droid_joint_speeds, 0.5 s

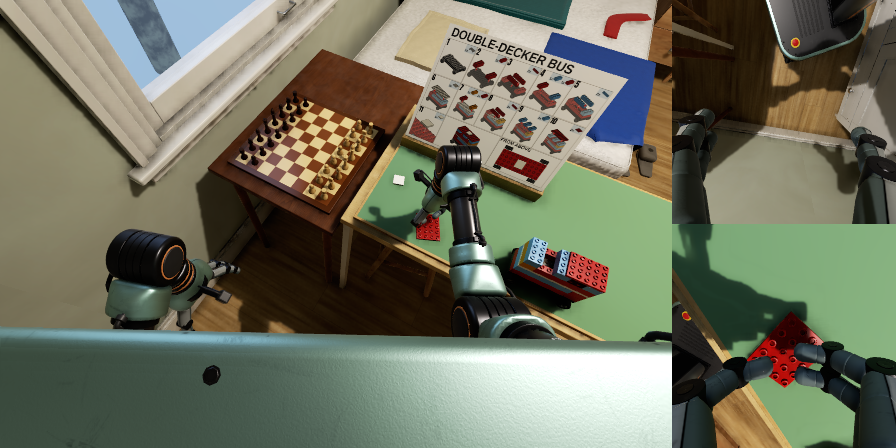R joints 17 -1 79 -1 -96 49, 512 -228 51, 0 -1 -100, 65 -76 1, 17, tips 0 -18 129, 12 16 131, -12 16 130. L joints -26 12 141 11 -114 -11, 259 264 150, 0 -1 -100, -93 36 0, 126, tips 0 75 145, 12 -74 147, -12 -74 147. Torso joints 790. Base. Camera 118 13 771, 46 0 -89, 2 -100 1

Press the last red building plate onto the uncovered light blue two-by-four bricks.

[0.01, -0.02, 0.00, -0.03, 0.00, 0.00, 0.86, 0.000, 0.000, 0.000, 0.000, 0.000, 0.000, 0.000, 0.000, 0.000, 0.00, 0.08, -0.01, 0.09, 0.02, 0.07, 0.00, 0.000, 0.000, 0.000, 0.000, 0.000, 0.000, 0.000, 0.000, 0.000, 0.000, -0.001, -0.004, -0.004]
